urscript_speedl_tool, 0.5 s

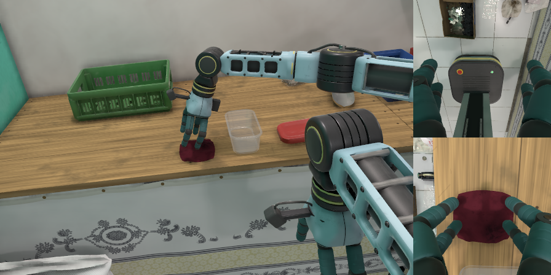R -92 529 872, -34 94 -4, -11 0 99, 59, tips 19 -38 131, 19 38 131, -19 38 131, -19 -38 131. L 137 461 361, 0 100 0, -7 0 100, 112, tips 19 66 131, 19 -66 131, -19 -66 131, -19 66 131. Camera 581, -5 52 85, 100 9 0

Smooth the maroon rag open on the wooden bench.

speedl(in_tool([-0.016, 0.003, 0.055, -0.01, 0.00, 0.05]), a=5) # right
rq_move(119) # right
set_thumb([0.000, 0.000, 0.000]) # right
set_index([0.000, 0.000, 0.000]) # right
set_middle([0.000, 0.000, 0.000]) # right
set_ring([0.000, 0.000, 0.000]) # right
speedl(in_tool([0.000, 0.000, 0.000, 0.00, 0.00, 0.00]), a=5) # left
rq_move(0) # left
set_thumb([0.000, 0.000, 0.000]) # left
set_index([0.000, 0.000, 0.000]) # left
set_middle([0.000, 0.000, 0.000]) # left
set_ring([0.000, 0.000, 0.000]) # left
